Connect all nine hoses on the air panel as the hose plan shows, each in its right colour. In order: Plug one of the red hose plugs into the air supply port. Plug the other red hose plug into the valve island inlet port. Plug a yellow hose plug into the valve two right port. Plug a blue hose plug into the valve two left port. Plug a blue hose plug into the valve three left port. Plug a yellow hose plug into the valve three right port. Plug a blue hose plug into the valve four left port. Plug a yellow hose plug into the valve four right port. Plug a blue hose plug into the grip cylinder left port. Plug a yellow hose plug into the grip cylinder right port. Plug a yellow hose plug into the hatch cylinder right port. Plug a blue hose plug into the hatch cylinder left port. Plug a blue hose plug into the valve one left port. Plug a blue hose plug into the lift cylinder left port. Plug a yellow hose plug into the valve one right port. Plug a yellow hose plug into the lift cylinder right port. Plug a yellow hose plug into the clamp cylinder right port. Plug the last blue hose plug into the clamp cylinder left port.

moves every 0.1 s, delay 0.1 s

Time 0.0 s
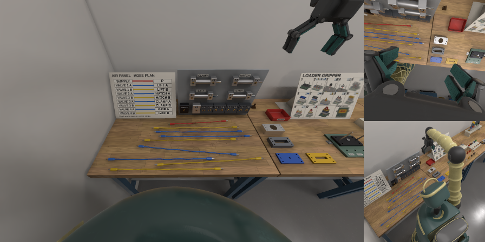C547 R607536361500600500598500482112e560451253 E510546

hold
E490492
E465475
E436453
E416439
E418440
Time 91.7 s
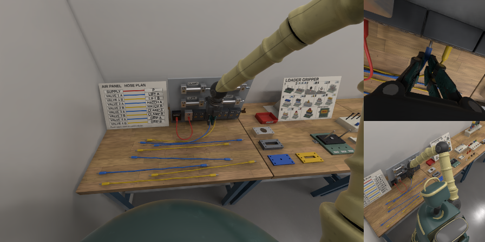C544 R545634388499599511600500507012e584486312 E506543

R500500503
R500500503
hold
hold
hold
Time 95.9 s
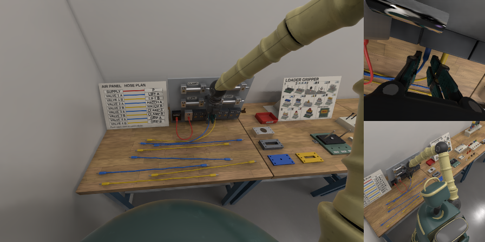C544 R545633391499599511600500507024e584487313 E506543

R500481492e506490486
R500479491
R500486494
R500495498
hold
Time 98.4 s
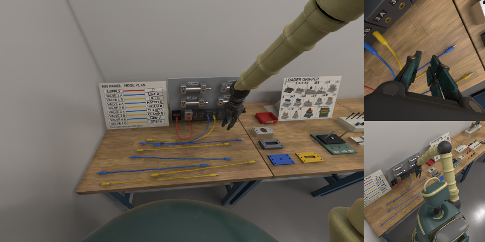C544 R568627372504600504562500422024e576473299 E506543

R513506491500517500500
R513507491500516499500
R513508491500516499500
R513509491500516500500
R513510491500516500500
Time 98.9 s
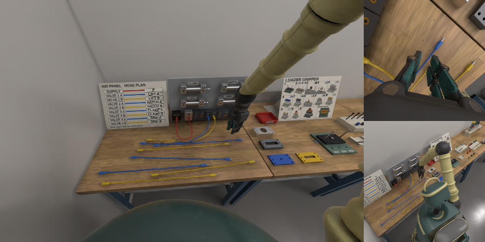C544 R576631368506600503535500406024e571473300 E506543

R512509492500515500500
R509508493499513500500
R506506495499509500500e501502504
R505504496500507500500
R503501498
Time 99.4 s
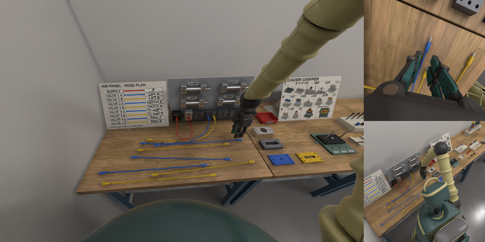C544 R581636364506600500510500401024e570475302 E506543

hold
hold
R500500500
hold
R501503501
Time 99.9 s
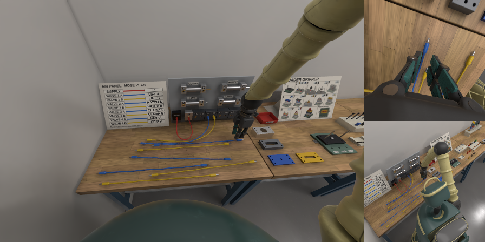C544 R582636363506600500507500400024e570475302 E506543

R501507501
R501511502500501500500
R501513502
R501515501
R501514501
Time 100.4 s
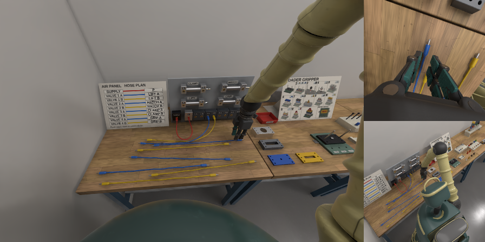C544 R583641364505600500506500400024e571478306 E506543

R500511500
R499506500
R499502500
hold
hold
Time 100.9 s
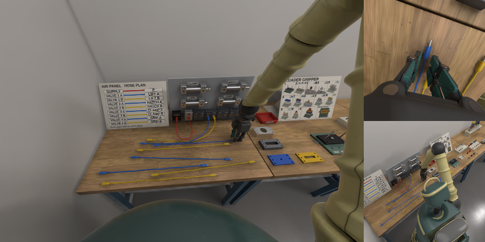C544 R583646364506600500506500400024e571481310 E506543

R500501500
R500503500
R500505500
R500505500
R500504500
R500503500
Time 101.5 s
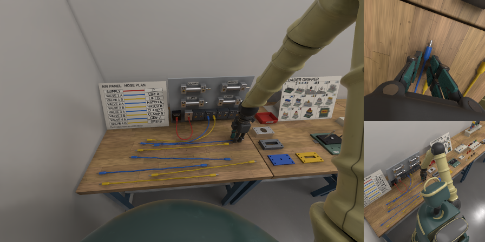C544 R583648364505600500506500400024e571482311 E506543

R500503499
R500503499
R499502500
hold
hold
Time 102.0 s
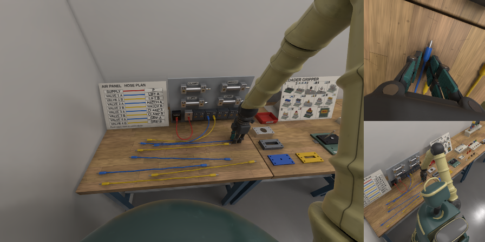C544 R583650364505600500506500400024e571483312 E506543

hold
R499500500500500500492
R499500500500500500476
R499500500
hold
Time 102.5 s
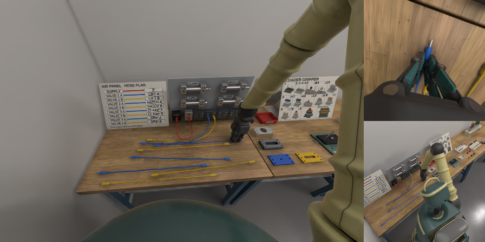C544 R583650364506600500506500400012e571484313 E506543

R499500499
hold
hold
hold
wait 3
R500491500
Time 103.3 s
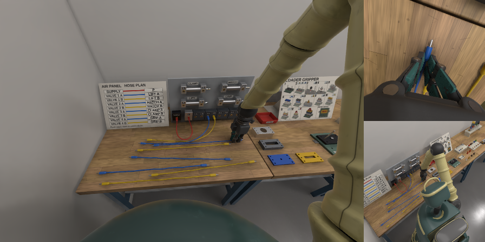C544 R583650364505600500506500400012e570483313 E506543

R500482500
R499478500500497499500e502487484
R499481500500493499500
R498486501500488500500
R497490502500485500500
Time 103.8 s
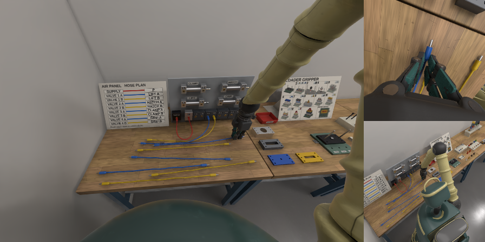C544 R582641364506600501511500401012e571478306 E506543

R495491503500483499500
R493492504500483499500
R491493505500482499500
R492494506500482499500
R491495506501483500500
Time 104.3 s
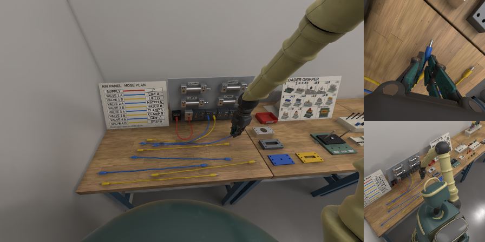C544 R579637366507600503542500409012e574476303 E506543

R491495507501483500500
R492496506500483500500
R492497506500483500500
R492498506501483499500
R492498506501483499500
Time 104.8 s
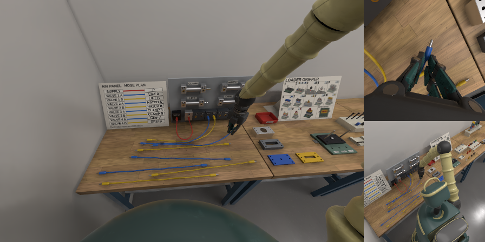C544 R575635369506600506569500427012e578476301 E506543

R492498505500482500500
R493499505500482500500e519504499
R494499505501483500500
R493499506501483500500
R492498506500483500500
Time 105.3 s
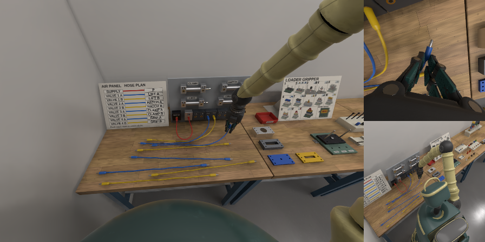C544 R571634372505600509589500454012e584477301 E506543

R493499507500483500500
R494499508500483501500
R493499509500483500500
R494499510501482500500
R493499512501483500500
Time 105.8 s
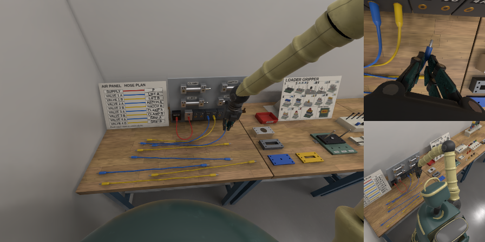C544 R567633377501600510599500485012e592481302 E506543

R495499514500487500500
R496500515500491500500
R497501515
R498500514e505508507
R500500509
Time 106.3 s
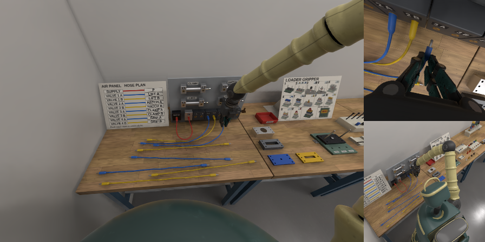C544 R565633384499599510600500507012e598486305 E506543

hold
R499500499501499500500
R499499499
hold
hold
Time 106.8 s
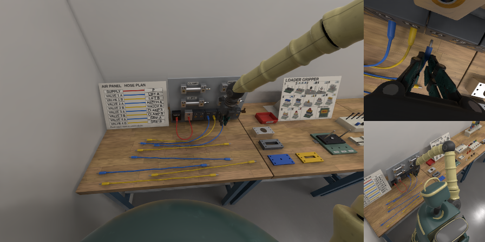C544 R565633387499599511600500507012e600487306 E506543

R499500502
R498499504
R499499504
hold
R500500502
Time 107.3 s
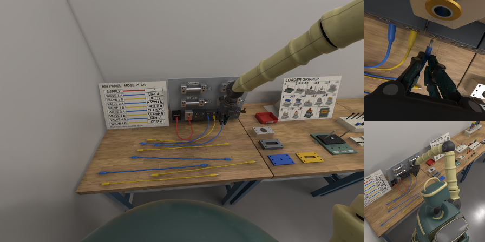C544 R565633388499599511600500507012e599488307 E506543

R499499502
R499499503
R499500503
R499500502
R499500502500500500500
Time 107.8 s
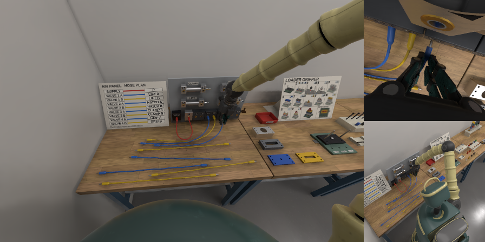C544 R565633389499599511600500507012e599488308 E506543

R499499503
R499499503
hold
hold
hold
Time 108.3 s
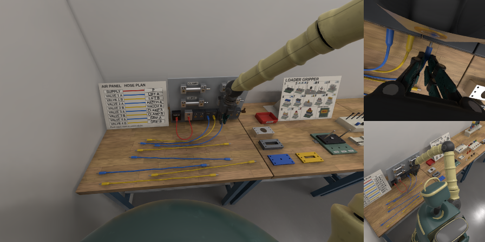C544 R565633390500599510600500507012e599489308 E506543

R498499501
R498499502
R498499503
R498499504
R498499504
R498499504
hold
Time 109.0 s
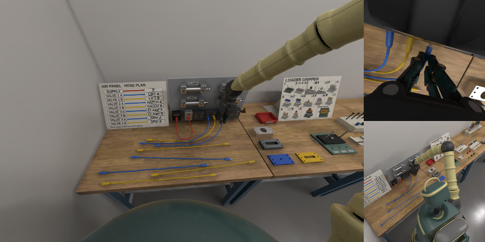C544 R565633391500599510600500506012e599489309 E506543

R498499504
R498499505
R498500505
R498500506
R498500506
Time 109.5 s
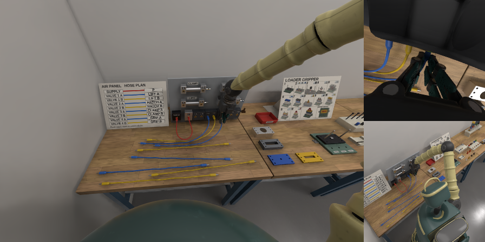C544 R565633392500600510600500506012e599490309 E506543

R498500507
hold
R498500505
hold
hold
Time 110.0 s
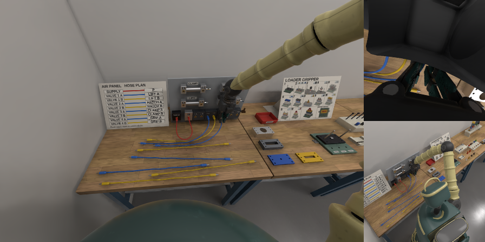C544 R565633393500600510600500506012e599490310 E506543

R498500501
R499500499
R499500497
R499500496
hold
hold
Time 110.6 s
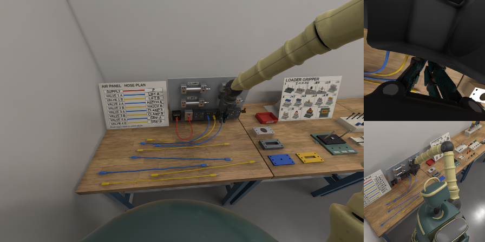C544 R565633392499599511600500506012e598489309 E506543

hold
R498499498499499500514
R498499500499499500512
hold
hold
R500499499
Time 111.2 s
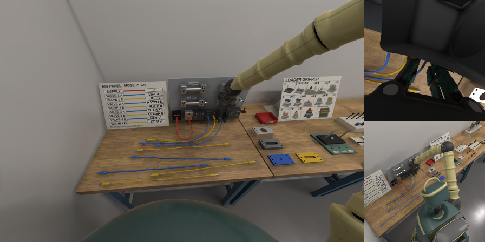C544 R564633392499599511600500507024e599490309 E506543

R500496498
R500491497
R500486495
R500481493
R500479492
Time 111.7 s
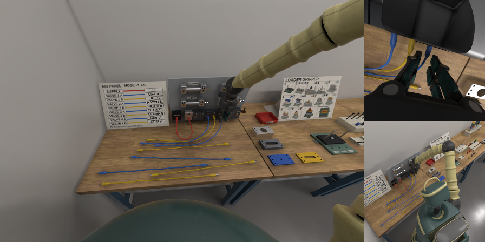C544 R565629391499599510600500507024e599488307 E506543

R500485495e507494489
R500495498
hold
hold
hold
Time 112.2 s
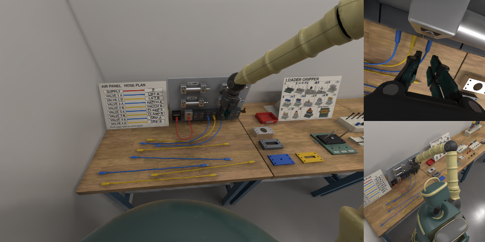C544 R565624389499599510600500507024e601485302 E506543

hold
R501500498500504500500
R501500495500508500500
R500500492499510500500
R501500491499513500500
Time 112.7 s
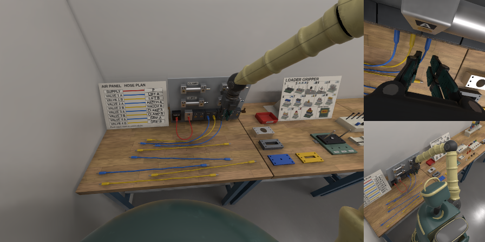C544 R565624387500599510600500500024e600484302 E506543

R502501490499515500500
R501501489499516501500
R500500488499516501500
R501501488499516500500
R500502488499516500500
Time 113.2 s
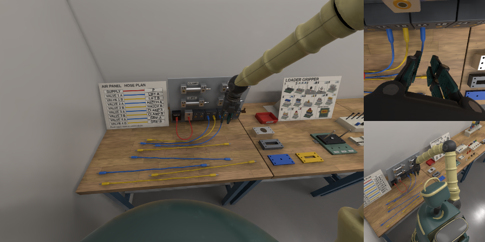C544 R566624382501600508596501471024e592479300 E506543

R499502488499516500500
R500502488499516500500e485494498
R499502488499516500500
R499502488499517500500
R499502488499516500500
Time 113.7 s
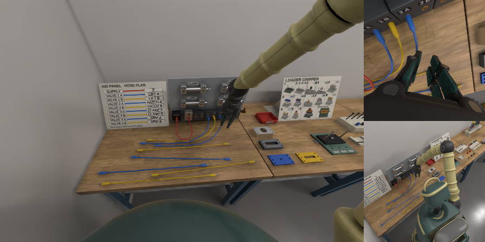C544 R565626375504600506582500443024e583475298 E506543

R498503488499516500500
R499504488499516500500
R498504488500516500500e486496499
R496505488500516500500
R496506487500516500500
